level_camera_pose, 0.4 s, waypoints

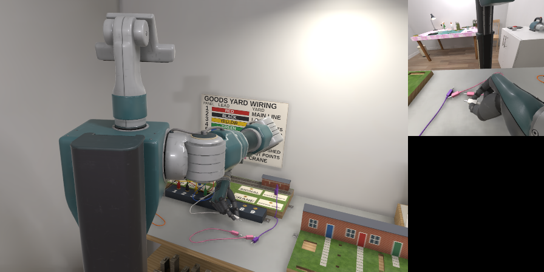R 127 628 1019, 50 75 -42, -64 0 -77, 1, tips 16 34 124, 16 56 126, 7 44 63, -10 42 56, -22 41 51. Camera 675, 1 30 95, 100 -2 0
R532657505550575458436500423001t500500500i500500500m500500500r500500500l500500500

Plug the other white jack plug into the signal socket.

R537638517525593471424500435000t502516495i504483493r499502499
